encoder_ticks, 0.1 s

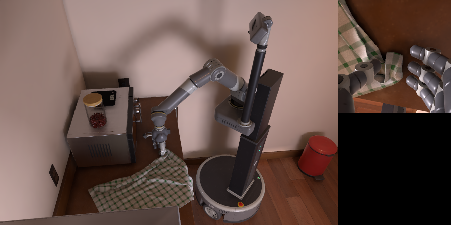R joints -79 42 -16 89 1 59 75, 281 576 956, -4 3 -100, 82 -57 -5, 46, tips 0 -35 176, 30 34 178, 0 34 178, -30 34 178. Torso joints 803. Camera -479 1373 2166, 50 -58 -64, -77 -64 -1
1147,2529,1865,3055,2063,2725,2903,46,0,-35,176,30,34,178,0,34,178,-30,34,178,803

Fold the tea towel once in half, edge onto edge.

1148,2531,1866,3058,2066,2718,2905,46,0,-36,176,30,34,178,0,34,178,-30,34,178,803
